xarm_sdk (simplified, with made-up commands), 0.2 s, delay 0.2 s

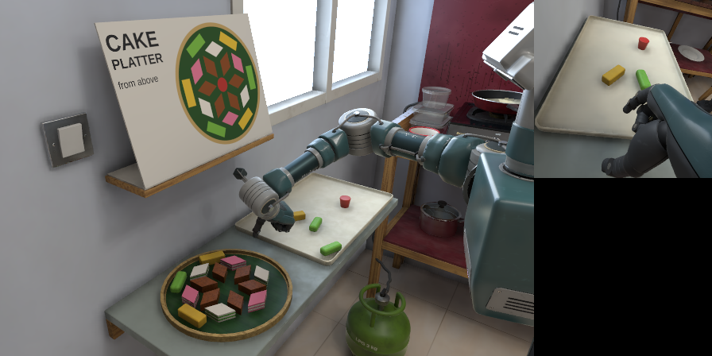R 563 -246 61, 35 -22 -91, -53 -85 0, 49, tips 15 3 124, 15 90 125, 6 43 74, -10 40 66, -21 39 60. Base. Camera 238 673 666, 31 -85 -42, -94 -34 1
arm.set_servo_cartesian([563.0, -246.1, 61.3, 179.7, -24.2, -31.7])
arm.set_gripper_position(432)
arm.move_thumb(14.9, 3.1, 124.5)
arm.move_index(14.9, 90.3, 125.4)
arm.move_middle(6.1, 43.5, 74.1)
arm.move_ring(-9.6, 40.4, 66.0)
arm.move_little(-21.4, 38.6, 59.8)
base.move(0.0, 0.0, 0.0)

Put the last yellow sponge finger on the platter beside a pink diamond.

arm.set_servo_cartesian([542.5, -337.5, 62.6, 180.0, -24.8, -46.7])
arm.move_thumb(15.0, 3.8, 124.4)
arm.move_index(14.9, 90.5, 125.3)
arm.move_middle(6.1, 43.5, 73.3)
arm.move_ring(-9.6, 40.5, 65.7)
arm.move_little(-21.2, 38.6, 59.9)
base.move(-0.1, 0.2, 0.0)
